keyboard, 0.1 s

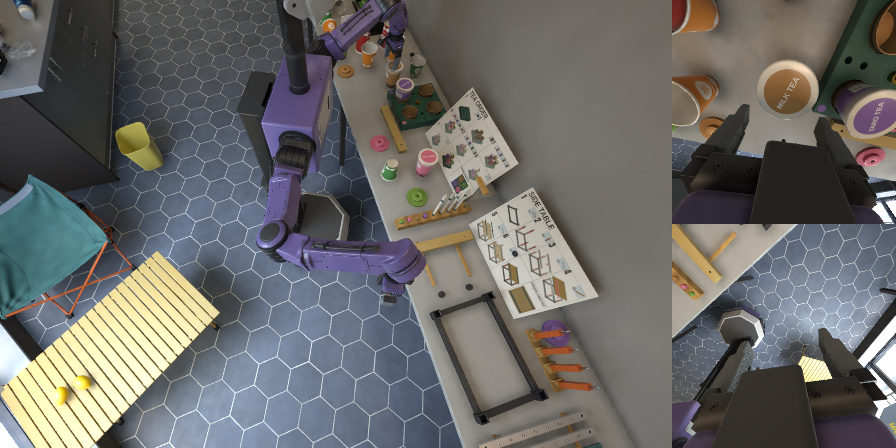R 140 832 195, 0 100 0, -17 0 -99, 94. L 280 1104 1414, 0 100 0, 35 0 -94, 94. Base. Camera 1264, 0 91 41, 100 0 0

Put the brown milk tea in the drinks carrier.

L> f4
